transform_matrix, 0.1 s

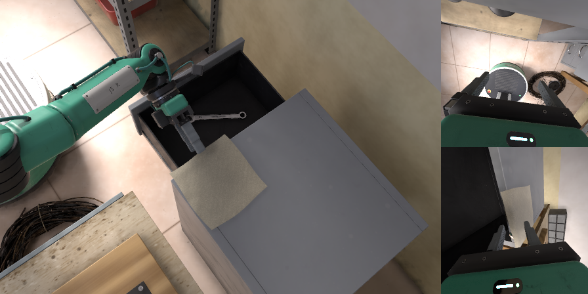R 488 -704 195, 0 -87 -49, 0 -49 87, 42. L 500 -27 385, 0 0 -100, 0 -100 0, 110. Camera 307 -957 1035, 25 25 -94, 80 -60 6
right matrix: 1.000 -0.004 -0.001 0.488 -0.003 -0.491 -0.871 -0.704 0.003 0.871 -0.491 0.195; gripper: 0.042
left matrix: 1.000 0.000 -0.002 0.500 0.000 -1.000 0.002 -0.027 -0.002 -0.002 -1.000 0.385; gripper: 0.110

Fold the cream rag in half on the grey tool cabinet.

right matrix: 1.000 -0.003 0.001 0.487 -0.001 -0.490 -0.872 -0.713 0.003 0.872 -0.490 0.189
left matrix: 1.000 0.000 -0.001 0.500 0.000 -1.000 0.001 -0.027 -0.001 -0.001 -1.000 0.385
